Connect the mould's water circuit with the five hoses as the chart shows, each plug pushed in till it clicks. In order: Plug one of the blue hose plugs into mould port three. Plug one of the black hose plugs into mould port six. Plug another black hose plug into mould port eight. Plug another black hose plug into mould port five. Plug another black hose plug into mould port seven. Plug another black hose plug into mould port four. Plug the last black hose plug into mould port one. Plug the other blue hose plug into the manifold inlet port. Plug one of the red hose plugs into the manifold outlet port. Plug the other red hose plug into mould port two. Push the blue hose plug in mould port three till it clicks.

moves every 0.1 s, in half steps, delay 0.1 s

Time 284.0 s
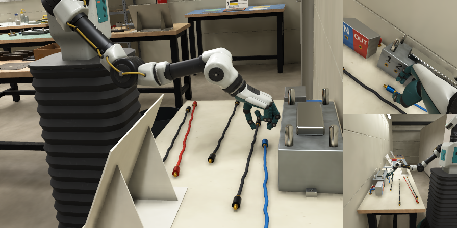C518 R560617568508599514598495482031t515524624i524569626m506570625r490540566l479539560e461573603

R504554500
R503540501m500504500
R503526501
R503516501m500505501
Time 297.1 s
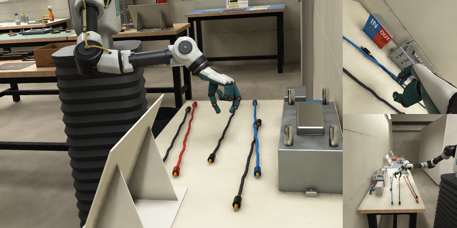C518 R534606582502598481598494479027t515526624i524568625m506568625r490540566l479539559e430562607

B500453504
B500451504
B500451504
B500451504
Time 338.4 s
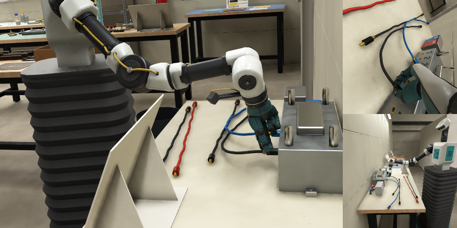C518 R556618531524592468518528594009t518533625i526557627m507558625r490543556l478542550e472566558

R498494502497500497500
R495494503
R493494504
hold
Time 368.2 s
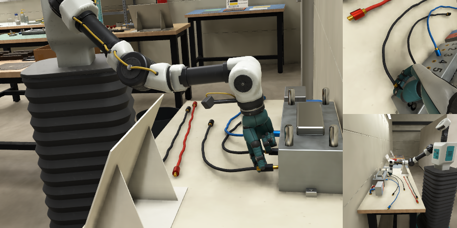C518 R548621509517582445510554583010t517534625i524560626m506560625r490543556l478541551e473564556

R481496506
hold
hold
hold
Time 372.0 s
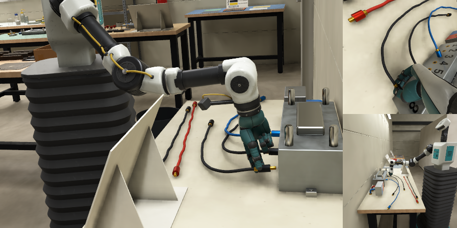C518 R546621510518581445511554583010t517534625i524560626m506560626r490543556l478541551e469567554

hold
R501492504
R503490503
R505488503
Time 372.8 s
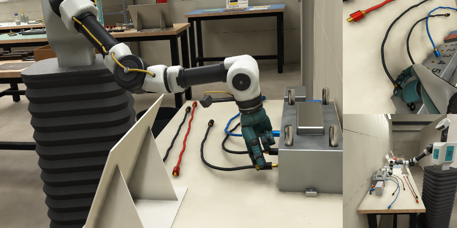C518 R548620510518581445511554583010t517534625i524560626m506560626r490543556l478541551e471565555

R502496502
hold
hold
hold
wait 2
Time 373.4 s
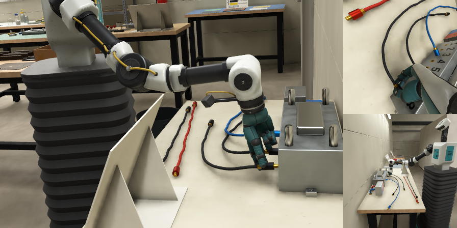C518 R548620510518581445511554583010t517534625i524560626m506560625r490543556l478541551e472565556

R499496504
hold
hold
hold
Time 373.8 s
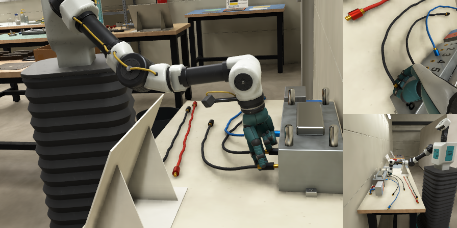C518 R548620510518581445511554583010t518534625i524560626m506559625r490543556l478541551e472565556

R502494502500500498500
R504494499499498494500
R506492499498498492500
R508490498498500490500
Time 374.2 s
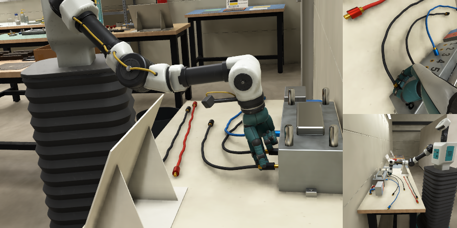C518 R549620510520581445512554583010t518534625i524560626m506559625r490543556l478541551e472565555

R510490498498500492500
R511490496499500494500
R511490496
R512490497500500500500
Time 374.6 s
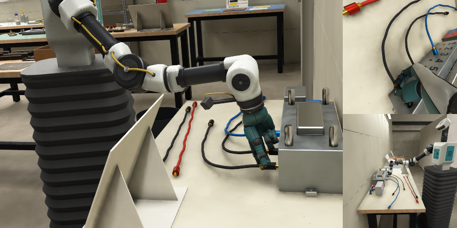C518 R550619509522580445514554583010t519535625i524560626m506559625r490543556l478541551e471565555

hold
R508490498
R502492500497500497500
R498494500497500495500
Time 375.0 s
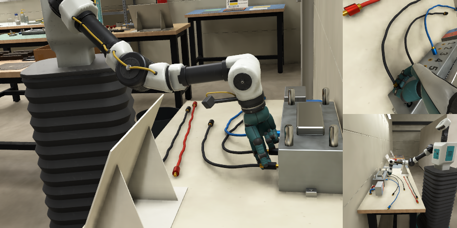C518 R550619509522581445513554583010t519535625i524560626m506559625r490543556l478541551e472565555

R496494501
R494494501
hold
hold
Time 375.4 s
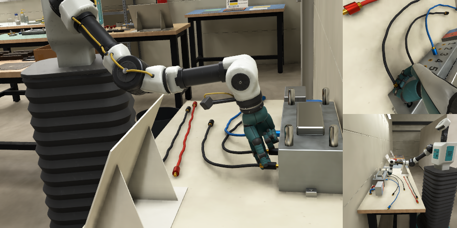C518 R550619509523580444514554583010t518535625i524560626m506559625r490543556l478541551e470566554

Rt499519493i498487496m499492496
Rt499521492i498486495m499491495
Rt499518493i498488496m500492496r500499501
Rt498507497i498496498m500499498r500500503l500499501
Rt498494499i499506499m501507500r500496506l501498505
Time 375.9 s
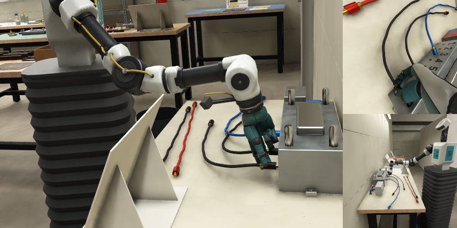C518 R550619509523580444514554583010t518535625i525560626m506559625r490543556l478541551e469566554

Rt498490500i499509499m500510500r500498508l501498508
Rt498489500i500509499m500509501
Rr500500504
R497496503t500498500i500502500m500501500
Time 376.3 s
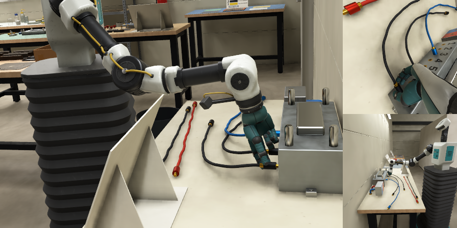C518 R550619509523579444514554583029t515525624i524569625m506569625r490541565l479539559e469566554

Ri500499500
Rt500501500
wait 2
R489478504500504500500
R481462506500514500500
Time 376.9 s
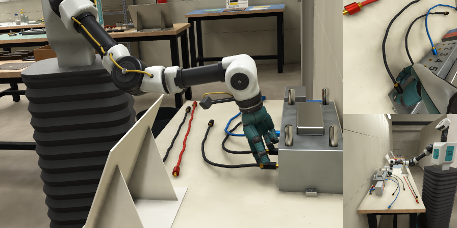C518 R549619509523580444515554583030t515524624i524569625m506570625r490540566l479539559e468567554

R473456508500538500500
R471464508500560500500
R469468509500580500500
R467472509500590500500
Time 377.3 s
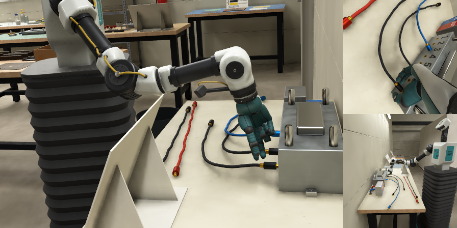C518 R545612510510580440533554577030t515524624i524569625m506570625r490540566l479539559e464568552

R465476510502594500500
R465476510504596499500
R464478514505596497500
R461480519509596494500
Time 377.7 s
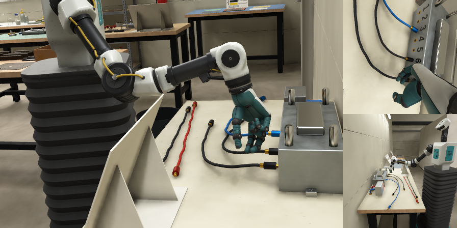C518 R537608512473580447572553544030t515524624i524569625m506570625r490540566l479539559e462570552

R458484525512590489500
R457486530514586487500
R460492531511576485500
R463492528509566486500
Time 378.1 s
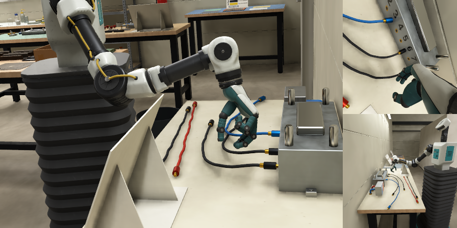C518 R527605518454587481589545490030t515524624i524569625m506570625r490540566l479539559e453571547

R471494525507552486500
R476494522506542489500
R481494518504532491500
R485494516504526491500
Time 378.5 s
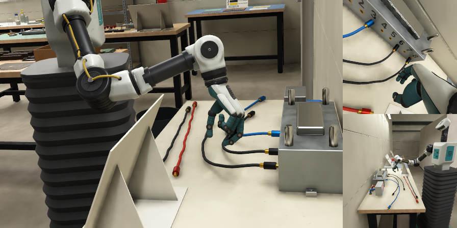C518 R522605523459591500584538462030t515524624i524569625m506570625r490540566l479539559e444571542

R492496510503516495500
hold
hold
hold
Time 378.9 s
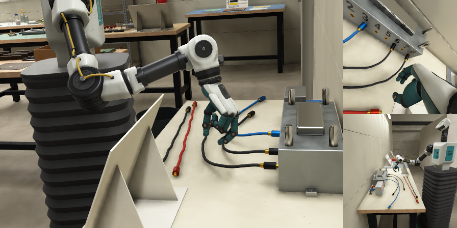C518 R521604525462592505581536454030t515524624i524569625m506570625r490540566l479539559e441570541

hold
hold
R500498500
hold
hold
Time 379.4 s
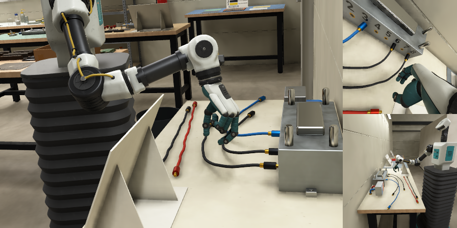C518 R521605525461592505581537455030t515524624i524569625m506570625r490540566l479539559e442570541

hold
B499498505
B498493519
B497488536
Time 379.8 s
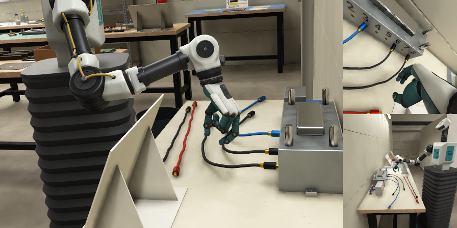C518 R522604525461592505582537456030t515524624i524569625m506570625r490540566l479539559e442570541

B496484546
B496485544
B497489531
hold
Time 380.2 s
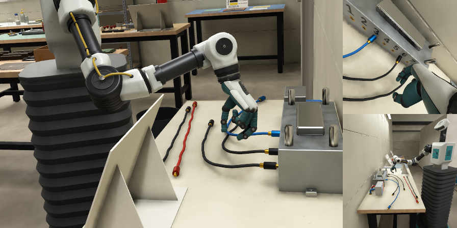C518 R535605532461592500587537467030t515524624i524569625m506570625r490540566l479539559e455570538

hold
hold
hold
hold
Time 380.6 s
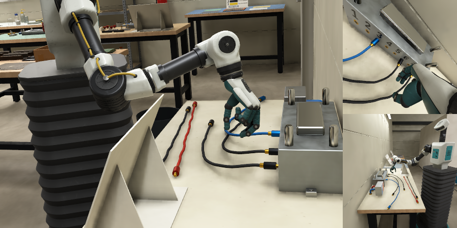C518 R536604534461592500587537467030t515524624i524569625m506570625r490540566l479539559e455570538

hold
hold
hold
hold
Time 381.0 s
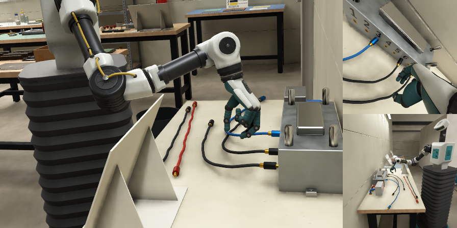C518 R536605533461592500587537467030t515524624i524569625m506570625r490540566l479539559e455570538

hold
hold
R500498494502518496500
R501500486503538490500
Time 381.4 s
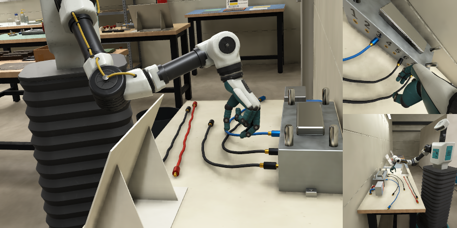C518 R536605533462592501586536464030t515524624i524569625m506570625r490540566l479539559e455570538

R500502476503560484500
R500504472500574478500
R500506468498590474500
R500506466496600472500
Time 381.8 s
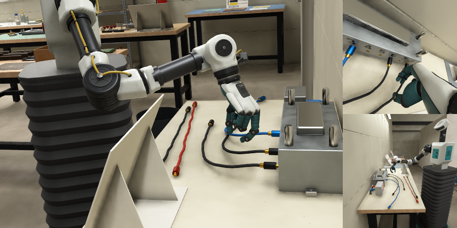C518 R537606528480596517563526427030t515524624i524569625m506570625r490540566l479539559e450568534

R500508466490604471500
R504508466484604473500
R508510467480604475500
R514510465477602480500
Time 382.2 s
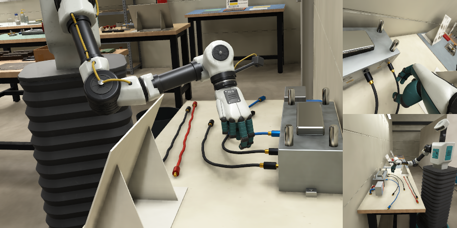C518 R538608520511599512502511401030t515524624i524569625m506570625r490540566l479539559e453575543

R529512460477582484500
R543512459479556489500
R548520463488524495500
R540528473494500498500
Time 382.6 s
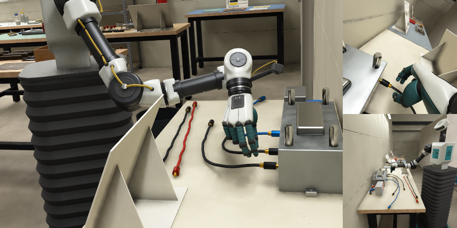C518 R546612511520598492462501408030t515524624i524569625m506570625r490540566l479539559e468577556

R523532484498490500500
R508530495
R500524502
R498518504
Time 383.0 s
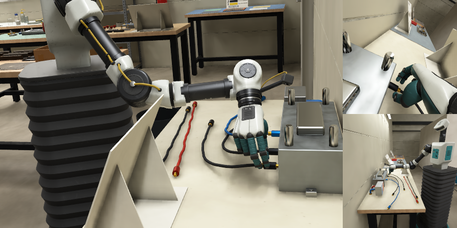C518 R549618509520598493466500406030t515524624i524569625m506570625r490540566l479539559e470576558

R498508502
hold
hold
hold
hold
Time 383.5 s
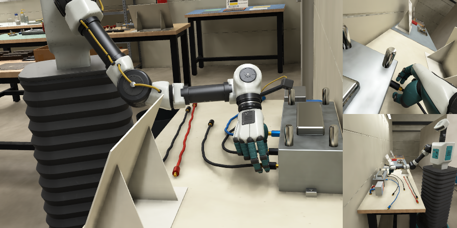C518 R549620509520598493466500406030t515524624i524569625m506570625r490540566l479539559e470577558

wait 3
Rt500504500i500496500m500495500
hold
Rt500504500m500495500
Rt500504500i500496500m500495500
Rm500495500
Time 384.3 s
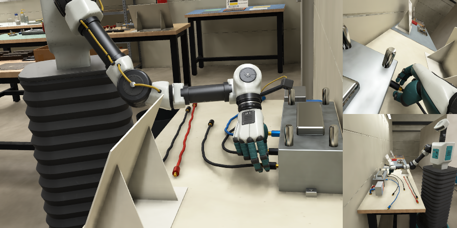C518 R549620509520598493466500406022t515528624i524565625m506565625r490540566l479539559e470577558

Rt500503500i500496500m500495500
Rt500499500i500496500m500495500
Ri500501500m500495500
Rm500495500
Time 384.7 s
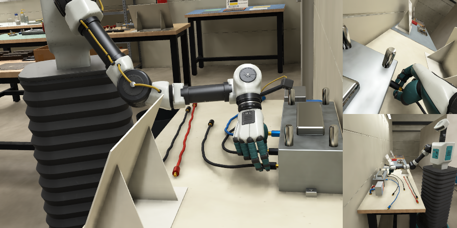C518 R549620509520598493466500406015t515529624i524562625m506558625r490540566l479539559e470577558

Rm500497500
Rt500509498i499495499m500497498r500500499
Rt501514496i499492498m500495496r500500497l500500497
R498494500500494500500
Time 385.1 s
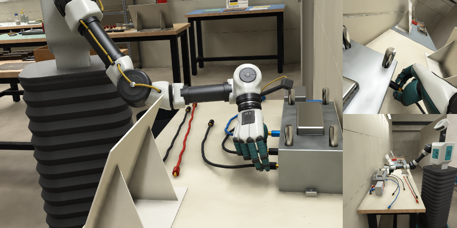C518 R549620508520598493466500406014t515530624i523561625m506557626r490540565l479539559e470577558

R496492496500484502500t501513497m499493497r500500497l501500497
R498492496500482504500t501515496i499493498m499492497r500500497l501501498
R500492500500488502500t501518494i499491497m499491496l501501498
R506494504t502519494r500500497l500500498
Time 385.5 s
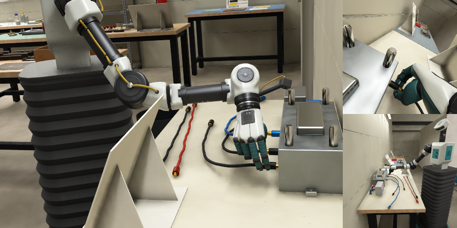C518 R549619508519598495474499403012t515531624i524560625m506556625r490540561l479540555e468577556

R512494503500498500500l500500498
R516494503t502521493i498489497m499490495r500501497l500500498
R518492503500498500500t502524491i498488496m499488494l500501498
R522492502500498500500t503526490i498487496m500487494r500501498
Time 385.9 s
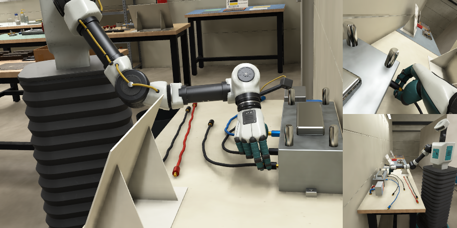C518 R550619508518598495475499403011t515532624i524560625m505556625r490541558l479540553e470576558

R524494502r500501498l500501499
R524494504t504526490l500501499
R526494504t504527490i498486495m499486493r499501499
R522494504
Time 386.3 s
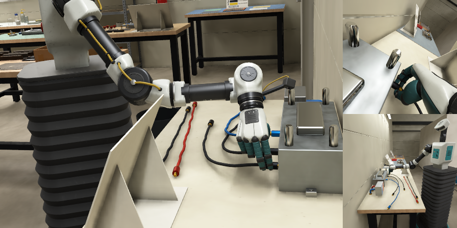C518 R551619507516599495475499403011t515532624i524561625m507557626r490542556l478541551e472575559

hold
R516494505
R510494505
R504494504
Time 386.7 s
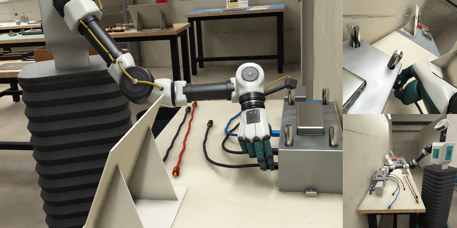C518 R551619507516599495475499403011t514533624i524561625m506557626r490542556l478542551e472575559

R498496502500500494500
R496496502
R498496502
hold
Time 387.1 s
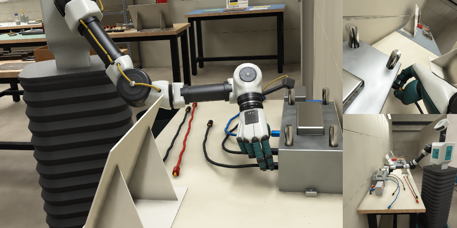C518 R551619507519598494475499403011t515533624i525560625m506557626r490542556l478542551e470576557

hold
Rt503524491i497487496m499487494r500501500
Rt502512496i498495498m500497497r500500503l500499501
Rt501499499i499504499m500507499r500498508l501498506
Rt500494500i500507499m500511499l501498505
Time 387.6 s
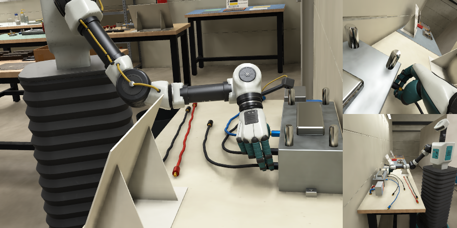C518 R551619507519598495475500403013t515532624i524562625m506559625r490541559l478540553e470576557

Rt500493500i500507500m500511500r500499504l500499503
Rt500494501r500500502l500500502
Rt500497500i500501500m500502500r500500502
Rt500500501m500499500
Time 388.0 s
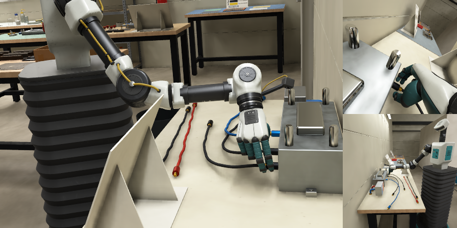C518 R551619507519598495475500403029t515525624i524568625m506569625r490540564l478539557e470576557

R494486502t500501500r500500502l500500502
R488468505
R474446508
R459428511i500500501l501500501
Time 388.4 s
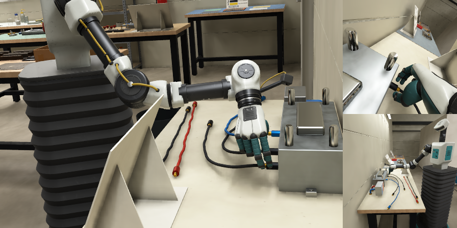C518 R549614508519598494475499403027t515526624i524568625m506568625r490540566l478539559e467576554

R446428528500490500500
R440444552500470502500
R441466574498452504500
R452482586498440504500
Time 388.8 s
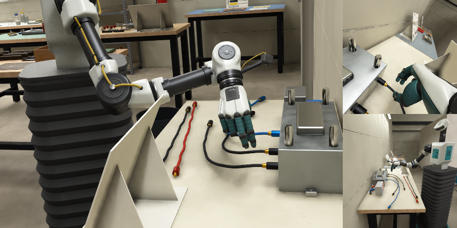C518 R538603516519598497492498400027t515526624i524568626m506568625r490540566l479539560e452577545

R462494591498434502500
R470502592498430502500
R472506590498430502500
R474506590496430502500
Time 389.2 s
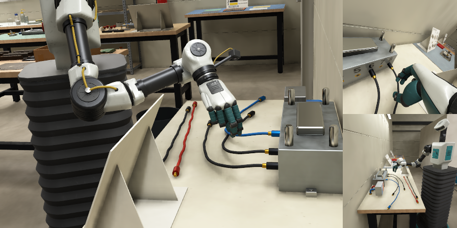C518 R531603534518598503537496407027t515526624i524568626m506568625r490540566l479539560e436577539

R476506590496434500500
R478506588498434500500
R480504582498438500500
R481504572498446500500
